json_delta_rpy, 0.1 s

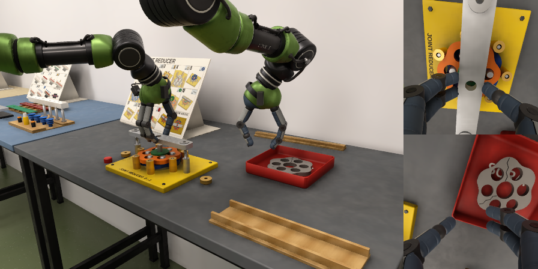R 578 -207 934, 0 1 -100, 42 -91 0, 42, tips 0 -30 146, 12 29 147, -12 29 147. L 434 20 949, 0 0 -100, 100 0 0, 29, tips 0 23 145, 12 -23 146, -12 -23 146. Base. Camera -124 -647 1202, 71 65 -29, 67 -74 -4

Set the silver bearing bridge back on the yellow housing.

{"left": {"position": {"x": 0.0, "y": 0.4, "z": -2.6}, "grip": 0.11}}
